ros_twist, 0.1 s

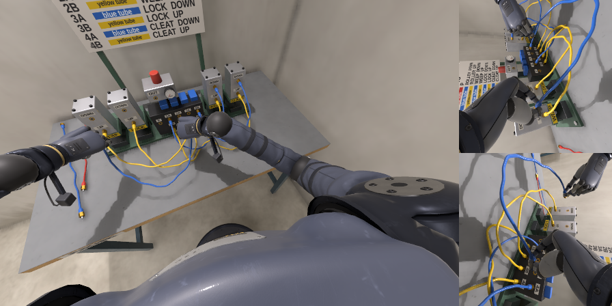R 540 5 127, 68 -9 -72, 12 99 -1, 1, tips 15 36 124, 16 60 125, 6 45 63, -10 43 56, -22 41 51. L 524 300 184, 68 26 -69, -35 94 0, 0, tips 15 -37 123, 16 -59 124, 7 -45 63, -11 -43 56, -22 -42 51. Base. Camera 116 -21 604, 50 -16 -85, -30 -95 0

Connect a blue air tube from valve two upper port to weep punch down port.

right_twist: {linear: {x: 0.056, y: 0.048, z: -0.018}, angular: {x: 0.04, y: 0.04, z: 0.33}}
right_gripper: {position: 0.000}
right_thumb: {thumb_x: -0.005, thumb_y: -0.023, thumb_z: 0.009}
right_index: {index_x: 0.000, index_y: 0.011, index_z: 0.008}
right_middle: {middle_x: 0.000, middle_y: 0.000, middle_z: 0.000}
right_ring: {ring_x: 0.000, ring_y: 0.000, ring_z: 0.000}
right_little: {little_x: 0.000, little_y: 0.000, little_z: 0.000}
left_twist: {linear: {x: 0.044, y: 0.029, z: 0.025}, angular: {x: 0.01, y: 0.04, z: -0.38}}
left_gripper: {position: 0.000}
left_thumb: {thumb_x: 0.000, thumb_y: 0.025, thumb_z: 0.010}
left_index: {index_x: -0.005, index_y: -0.026, index_z: 0.010}
left_middle: {middle_x: 0.000, middle_y: 0.000, middle_z: 0.000}
left_ring: {ring_x: 0.000, ring_y: 0.000, ring_z: 0.000}
left_little: {little_x: 0.000, little_y: 0.000, little_z: 0.000}
cmd_vel: {linear: {x: 0.000, y: 0.000}, angular: {z: 0.00}}
